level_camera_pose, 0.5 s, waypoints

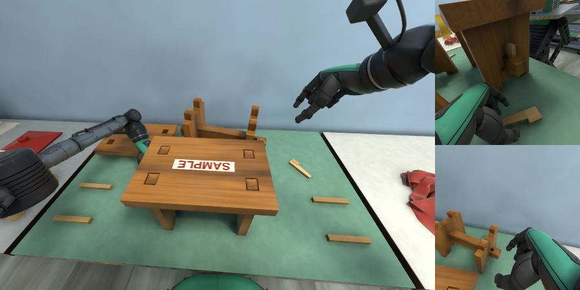R 197 199 323, -42 90 11, 26 0 97, 32, tips 15 14 125, 15 79 126, 7 43 74, -10 40 66, -21 39 60. L -254 490 331, -16 90 -41, -93 1 37, 30, tips 15 -16 125, 15 -78 125, 6 -43 74, -10 -40 66, -21 -40 59. Base. Head 0 39. Camera 1330, 0 70 71, 100 0 0
R549550331458590511526500597032t500500500i500500500m500500500r500500500l500500500 L436623333484590459407501537030t500500500i500500500m500500500r500500500l500500500 B500500500 E500500

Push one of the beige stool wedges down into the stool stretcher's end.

Rm500500499 L437630333483590459407499537030
